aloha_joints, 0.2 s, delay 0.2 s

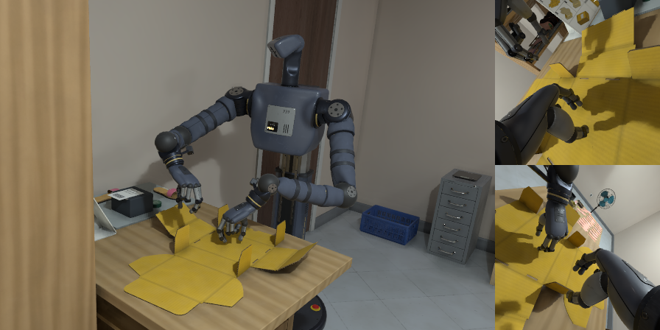R joints 62 21 -51 64 81 -73 -56, 647 -75 146, 13 1 -99, 11 99 2, 41, tips 15 18 125, 23 74 125, 6 74 126, -10 40 66, -22 39 60. L joints 32 21 -43 94 39 -66 -3, 543 42 32, 1 -2 -100, -69 72 -2, 41, tips 15 -18 125, 24 -74 126, 6 -74 125, -10 -40 66, -22 -39 59. Torso joints 724. Base. Camera 1723 668 661, -86 -43 -27, -46 88 7
[0.560, 0.368, -0.754, 1.645, 0.688, -1.144, -0.058, 0.42, 0.015, -0.018, 0.125, 0.024, -0.074, 0.126, 0.006, -0.074, 0.125, -0.010, -0.040, 0.066, -0.022, -0.039, 0.059, 1.090, 0.358, -0.895, 1.122, 1.409, -1.272, -0.980, 0.43, 0.015, 0.018, 0.125, 0.023, 0.074, 0.125, 0.006, 0.074, 0.126, -0.010, 0.040, 0.066, -0.022, 0.039, 0.060, 0.724, 0.000, 0.000, 0.000]

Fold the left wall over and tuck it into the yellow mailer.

[0.568, 0.379, -0.764, 1.636, 0.740, -1.127, -0.132, 0.30, 0.015, -0.029, 0.124, 0.023, -0.068, 0.125, 0.006, -0.069, 0.125, -0.010, -0.040, 0.065, -0.021, -0.039, 0.058, 1.055, 0.289, -0.909, 0.964, 1.405, -1.230, -1.166, 0.28, 0.016, 0.030, 0.122, 0.023, 0.067, 0.124, 0.006, 0.068, 0.124, -0.010, 0.040, 0.064, -0.021, 0.039, 0.058, 0.724, 0.000, 0.000, 0.000]
